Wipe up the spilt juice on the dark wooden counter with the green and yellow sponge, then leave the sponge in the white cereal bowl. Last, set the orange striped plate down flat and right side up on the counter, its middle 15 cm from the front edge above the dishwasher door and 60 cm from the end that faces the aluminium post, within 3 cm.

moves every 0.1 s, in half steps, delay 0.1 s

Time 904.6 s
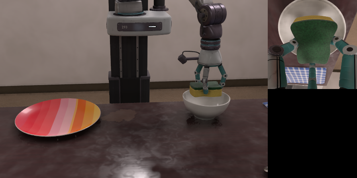C522 R555594479503600495545503589053t500470624i531518624m471517624e528511527

R496546496498500498500
R496542500
R498536502m505497499
R498520502t500500499i497498500m502499500
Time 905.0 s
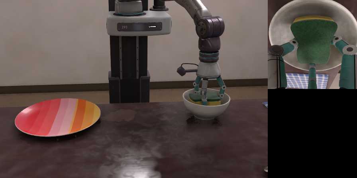C522 R554602478503600494545504589053t500470624i531518624m471517624e528518526

R496508502t500491500i503502500m495503500
R496500502t500487499i507504499m491505499
Rt500489499i507504499m493504499
Rt500492499i505503499m495503499
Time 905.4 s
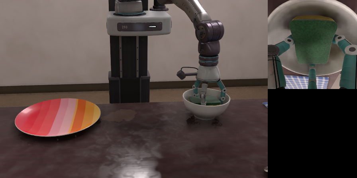C522 R554605478503600494545504589071t500458624i537521624m463521624e528521526

hold
Rt500499500i501500500m499500500
Rt500501500i499500500
Rt500502500
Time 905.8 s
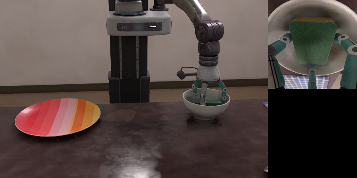C522 R554605478503600494545504589080t500453623i540523623m460523623e528521526

hold
hold
R496476502
R496454502
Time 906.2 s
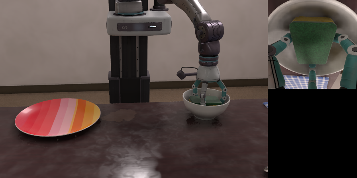C522 R554605478503600494545504589079t500455623i540523623m460523623e528521526

R496432502
R492424503500502500500t500505500i495497500m505497500
R478432502500512500500t500502500i496498500m503498500
R462450501502524498500t500511499i485491498m514492498
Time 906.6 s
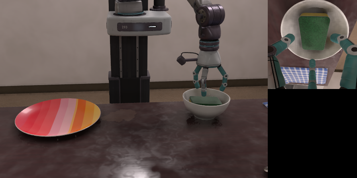C522 R554591478503600493546504589073t500457623i537522623m462522623e527510527

R448472498502534498500t500505500i496497500m504498500
R442492497502538498500t500505500i497498500m504498500
R440502499502538498500t500506499i492495499m508495499
R442504499502538498500t500515497i480489494m520488494
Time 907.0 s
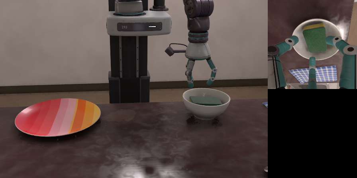C522 R543587477503600493566503575058t500464623i530517623m469518623e522502527

R442502499502538498500t500504500i495497500m505497500
R440502497502540498500t500495502i508505502m493504502
R440502497500540498500t500492502
R440504497500538498500
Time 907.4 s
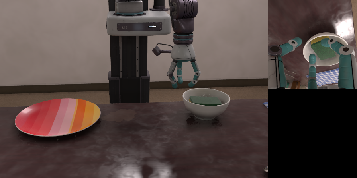C522 R533588477502600494582502557042t500470622i522513622m477513622e516498525

R440504499502538498500
R440504499502538498500
R440504499502538498500
R440502497500538498500
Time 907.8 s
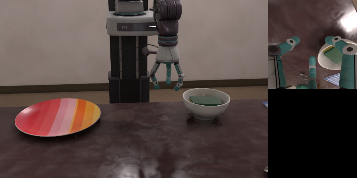C522 R521589476502600494595501532056t500465623i530517623m470517623e509496524

R440502497500540498500
R442502499500540498500
R442504499500538498500
R440504497500538498500
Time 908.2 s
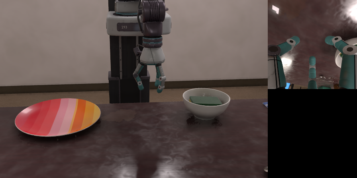C522 R508590475501600493600499501056t500465623i530517623m470517623e503496523

R440504497502538498500
R440502499502538498500
R440502499500540498500
R440504499500540498500
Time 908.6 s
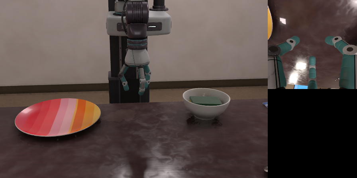C522 R496591474500600494597498474056t500465623i530517623m470517623e496496522

R440504499500538498500
R442504497500538498500
R442502497500538498500
R440502497500538498500
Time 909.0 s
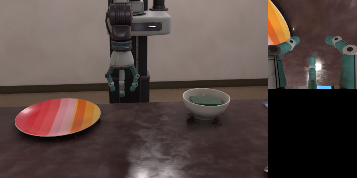C522 R485592473500600494585497448056t500465623i530517623m470517623e489498521

R440504499500538498500
R440504499500540498500
R442504499500540498500
R440504499498538498500
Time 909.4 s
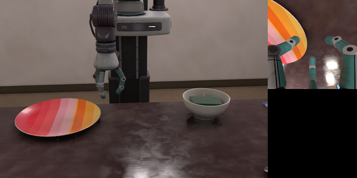C522 R473593473499600494568497426056t500465623i530517623m470517623e482500521

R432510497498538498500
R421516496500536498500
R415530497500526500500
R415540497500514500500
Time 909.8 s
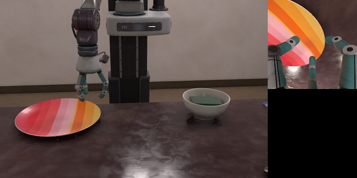C522 R461595472498600495549496413056t500465623i530517623m470517623e474505521

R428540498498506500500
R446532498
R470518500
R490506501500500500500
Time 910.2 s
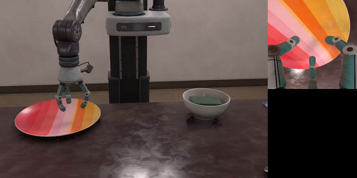C522 R445603471498600495543496410056t500465623i530517623m470517623e466518521

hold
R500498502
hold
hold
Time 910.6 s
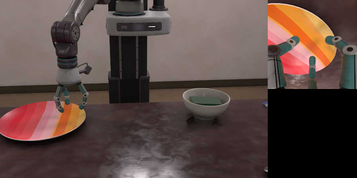C522 R445603471498600495542496410056t500465623i530517623m470517623e465520521

R490498499496498502500
R480498496492496503500
R469498490488492505500
R463500487487490507500
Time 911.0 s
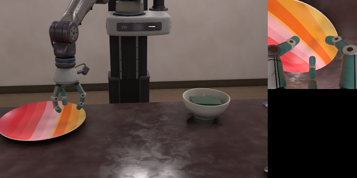C522 R442603470496600492544494411056t500465623i530517623m470517623e464520522

R461504487487490509500
R465510489487490509500
R477522494
R488532499496498502500
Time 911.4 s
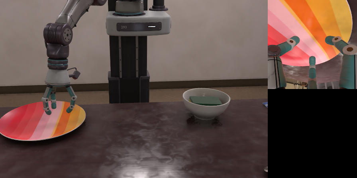C522 R435605467492598482551489415056t500465623i530517623m470517623e462521523

R494532500
R500526502
R514516503
R530506502500500498500
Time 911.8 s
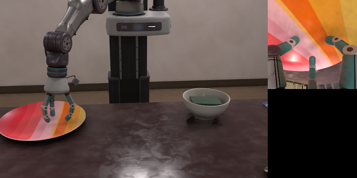C522 R434611467491598482551489415056t500465623i530517623m470517623e461528523

R546500502502498498500
R558498503504498496500
R564498503506500496500
R566498503506500496500
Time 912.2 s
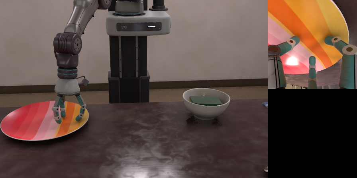C522 R444612467494598483552489415055t500465623i529517623m470517623e465524521

R568500503506500496500
R568500503506500496500i502501501
R568500503506500496500
R566500503506500498500i503502501
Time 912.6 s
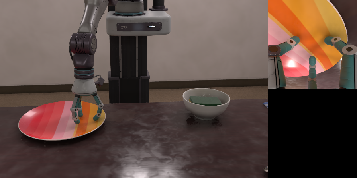C522 R458612467496599487551491415055t500465623i529517623m470517623e472521519

R568500503506500498500
R568500503506500498500
R566500503506500498500
R566500503506500498500
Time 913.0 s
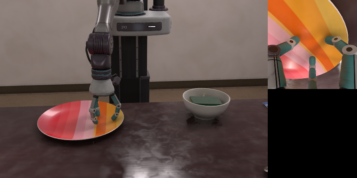C522 R472612467499600491551493414055t500465623i530517623m470517623e480520518

R566500503i503502500
R567500505504500498500
R567500505506500500500
R566502503506500500500
